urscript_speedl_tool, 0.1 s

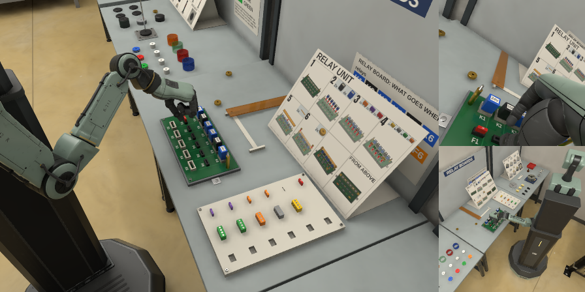R -114 708 856, 13 99 3, 97 -13 18, 4, tips 19 39 149, 21 74 150, 8 51 88, -13 48 80. Base. Camera 784, 0 71 71, 100 1 0

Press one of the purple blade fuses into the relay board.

speedl(in_tool([-0.218, 0.021, -0.037, 0.02, 0.00, -0.01]), a=5)
rq_move(246)
set_thumb([0.000, 0.000, 0.000])
set_index([0.000, 0.000, 0.000])
set_middle([0.000, 0.000, 0.000])
set_ring([0.000, 0.000, 0.000])
set_base([0.000, 0.000, 0.00])
